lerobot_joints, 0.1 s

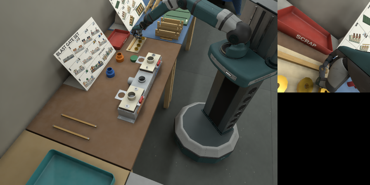R joints 68 72 63 7 -1, 351 -672 832, 0 -3 -100, 39 -92 3, 6, tips 18 31 106, 18 61 108, 6 44 67. Torso joints 705. Base. Camera 844 594 1801, -22 -59 -78, -91 40 -4
{"j1.pos": 67.8, "j2.pos": 71.8, "j3.pos": 62.6, "j4.pos": 7.1, "j5.pos": -0.6, "grip.pos": 7, "thumb_x.pos": 17.6, "thumb_y.pos": 30.8, "thumb_z.pos": 106.3, "index_x.pos": 18.2, "index_y.pos": 60.8, "index_z.pos": 107.9, "middle_x.pos": 6.3, "middle_y.pos": 43.7, "middle_z.pos": 67.0, "t1.pos": 705.0, "forward.pos": 0.0, "left.pos": 0.0, "turn_left.pos": 0.0}

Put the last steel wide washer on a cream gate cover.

{"j1.pos": 67.8, "j2.pos": 71.1, "j3.pos": 63.2, "j4.pos": 7.2, "j5.pos": -0.6, "grip.pos": 3, "thumb_x.pos": 17.4, "thumb_y.pos": 31.9, "thumb_z.pos": 105.4, "index_x.pos": 18.9, "index_y.pos": 56.6, "index_z.pos": 106.0, "middle_x.pos": 6.2, "middle_y.pos": 43.7, "middle_z.pos": 66.9, "t1.pos": 705.1, "forward.pos": -0.2, "left.pos": 0.0, "turn_left.pos": 0.0}
